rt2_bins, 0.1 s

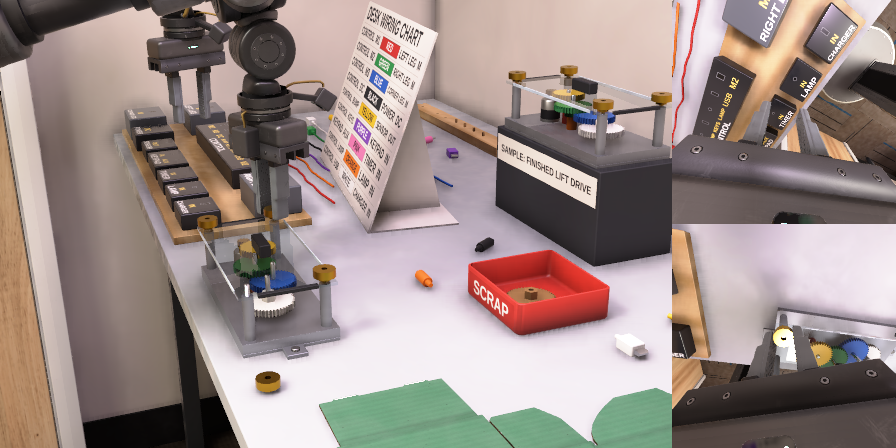R 487 -120 889, 0 -1 -100, 40 -92 1, 24. L 434 191 953, 0 0 -100, -94 -33 0, 35. Base. Camera 251 -1207 1272, 27 90 -35, 95 -30 -3

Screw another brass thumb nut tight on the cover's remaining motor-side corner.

0 127 128 128 128 128 128 168 128 128 128 128 128 128 174 128 128 128
